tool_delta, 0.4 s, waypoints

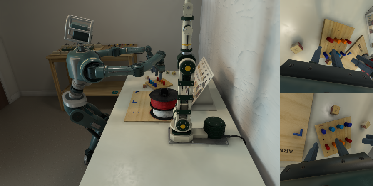R 115 674 1691, -10 97 22, -40 -25 88, 55. L 82 686 1868, 17 91 -38, 36 -42 -83, 32. Base. Camera 786, -3 44 90, 100 6 0

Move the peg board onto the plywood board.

R468491511 L498506503500500501503 B500500500
